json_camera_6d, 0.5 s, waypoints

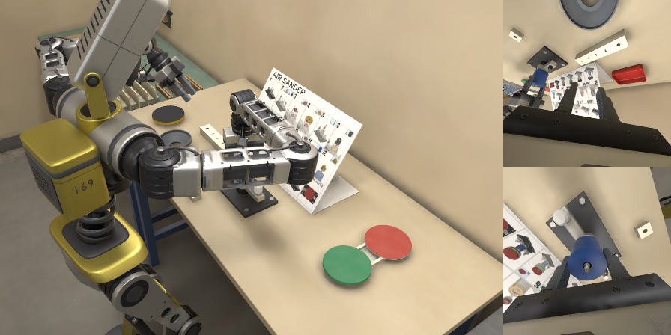R -24 -11 1347, -1 79 61, -98 12 -17, 58. L -205 -240 1492, 62 71 34, 27 -59 76, 36. Base. Camera 934, 0 -79 -62
{"right": {"position": [-0.024, -0.011, 1.347], "rotation": [0.207, 0.600, -0.772, -0.978, 0.122, -0.168], "gripper": 0.058}, "left": {"position": [-0.205, -0.240, 1.492], "rotation": [-0.740, 0.379, 0.556, 0.269, -0.591, 0.760], "gripper": 0.036}, "base": [0.000, 0.000, 0.000]}

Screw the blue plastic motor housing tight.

{"right": {"position": [-0.024, -0.010, 1.347], "rotation": [-0.735, 0.412, -0.539, -0.678, -0.457, 0.575], "gripper": 0.048}, "left": {"position": [-0.205, -0.240, 1.492], "rotation": [-0.740, 0.379, 0.555, 0.268, -0.591, 0.761], "gripper": 0.036}, "base": [0.000, 0.000, 0.000]}
